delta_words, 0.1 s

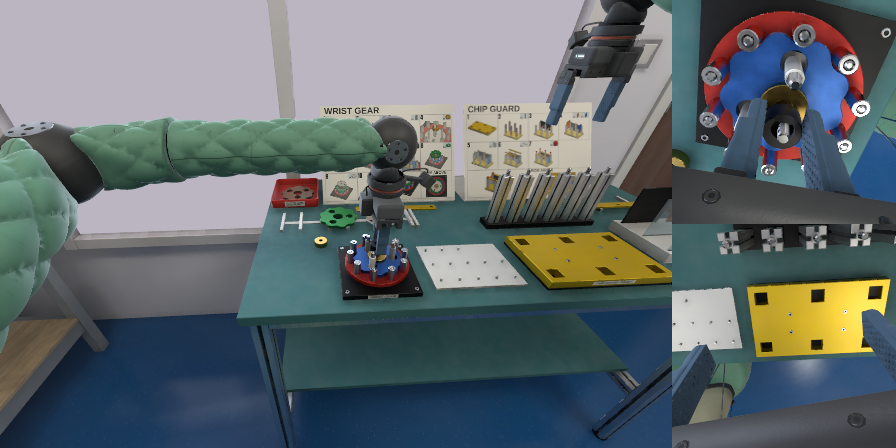R 493 126 595, 0 100 0, 97 0 23, 110. L 90 349 463, 0 100 0, 6 0 -100, 27. Base. Camera 425, 0 54 84, 100 0 0

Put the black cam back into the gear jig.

R right 0 L down 7 tipaway 0 close 12 B500500500
